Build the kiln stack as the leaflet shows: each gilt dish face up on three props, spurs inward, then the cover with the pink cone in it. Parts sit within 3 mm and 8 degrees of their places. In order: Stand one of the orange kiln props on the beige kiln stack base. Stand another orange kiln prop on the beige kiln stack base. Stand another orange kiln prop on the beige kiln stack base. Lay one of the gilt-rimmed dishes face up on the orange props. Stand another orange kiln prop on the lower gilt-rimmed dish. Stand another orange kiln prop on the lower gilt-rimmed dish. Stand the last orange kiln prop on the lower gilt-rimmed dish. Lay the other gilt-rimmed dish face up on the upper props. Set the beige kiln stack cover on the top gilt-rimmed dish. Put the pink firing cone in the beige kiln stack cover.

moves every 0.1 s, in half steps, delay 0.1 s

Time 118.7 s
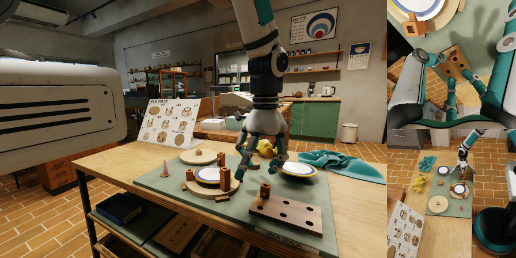C512 R543550358500600500588500452045t500470646i612464629m518524646r482525646l389464631e495403326

R507552497500508500500
R502544498
R498532498
R498522498
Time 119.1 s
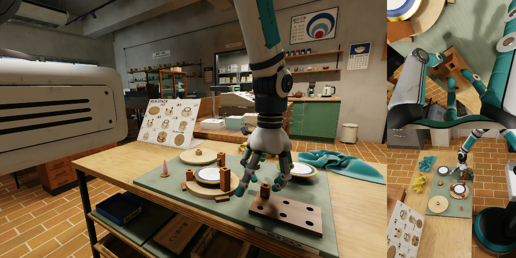C512 R545561357499600500583500444045t500470646i612464629m518524646r482525646l389464631e502411329

R498516498
R498510498
R498506498
hold
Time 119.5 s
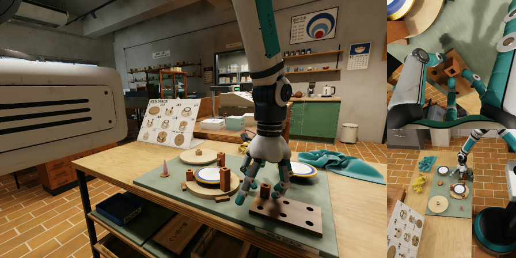C512 R545565357500600500583500445045t500470646i612464629m518524646r482525646l389464631e503413330

hold
hold
R502498500500502500500t500503500m498498500r501498500
R502500500t500504500m497497500r502497500
R500500500t500504500m497496500
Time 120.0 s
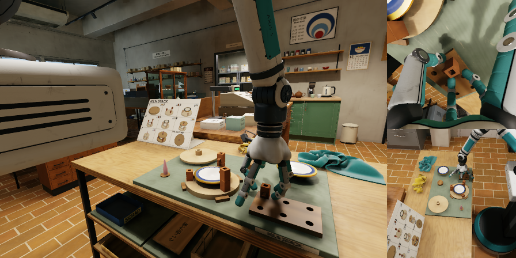C512 R545565357500600500583500444044t500471646i612464629m518524646r482525646l389464631e504414330

Rt500504500m497496500r502497500
R500498500t500504500m497496500r502497500
Rt500504500m497496500r502497500
Rt500504500m497496500r502497500
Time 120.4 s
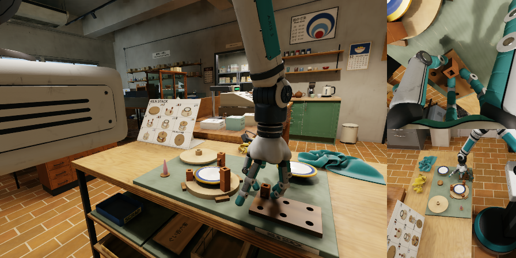C512 R545566358500600500583500444034t500476646i612464629m514520647r485521646l389464631e504414331

Rt500504500m497496500r503497500
Rt500504500m497496500r503497500
Rm497496500r503496500
Rt500499500m500500499r502496500
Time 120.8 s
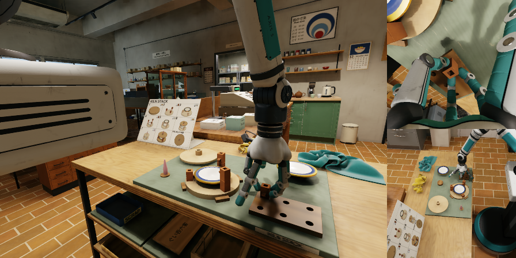C512 R545566358500600500583500444025t500480647i612464629m511516647r488518646l389464631e504414331

Rr502496500
R498498498t500506498m497495498r501498499l499499499
R498494500t500512494i495501504m494491496r504495496l501500501
R500488500t500517491i494502505m491487493r506491493l504501504
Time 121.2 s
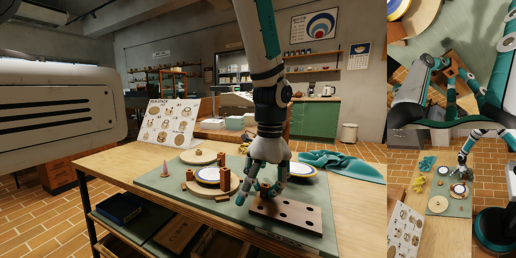C512 R545566358500600500583500444022t500481647i612464630m510515647r489515647l389464631e504414331

R500482500i494502505m492487492r507490493l507502506
R500478500i494502505r506490494l507502506
R498474498i494502505l506502505
R499470496i494502504r505491495l505502504
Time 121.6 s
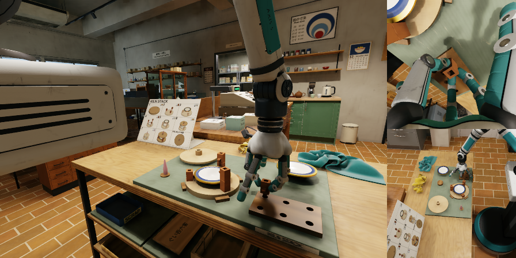C512 R546562358500600500583500444019t500482646i605466636m509514646r490515645l396466637e502412330

R501464496i494502504
R500456498i494502504m494487493
R500444500i493502504m494486492
R496436501500496500500i493502504
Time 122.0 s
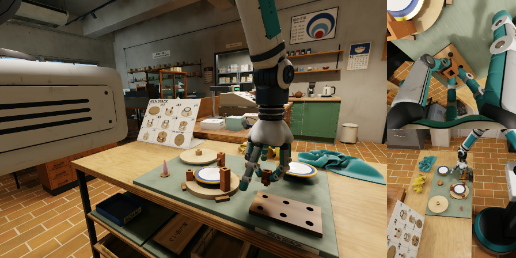C512 R546554358500600500583500444019t500482646i597468641m509514646r490515646l399467640e499407328

R487436504500486500500
R478440510500476500500i495502502r504490495l501500500
R469458515500468500500
R465478516500464500500
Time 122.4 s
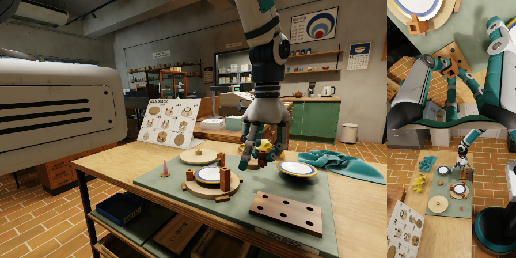C512 R543542359500600500588500452019t500482646i591470644m509514646r490515646l400468640e491399324

R465492516500462502500m494486492l504501502
R467496514500462502500l506502503
R467498514500462500500
R467498514500462500500l505502503
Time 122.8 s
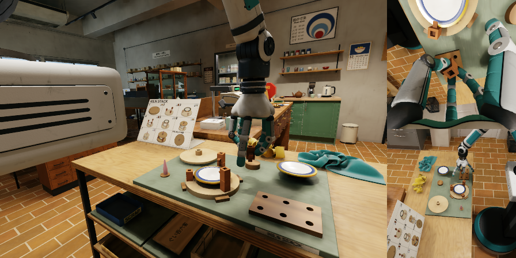C512 R535539363500600500598500482019t500482646i589471645m509514646r490514646l405469642e487396325

R467498516500462500500m495485492l505502502
R467498514500462500500
R465498512502462500500
R467496512502462500500
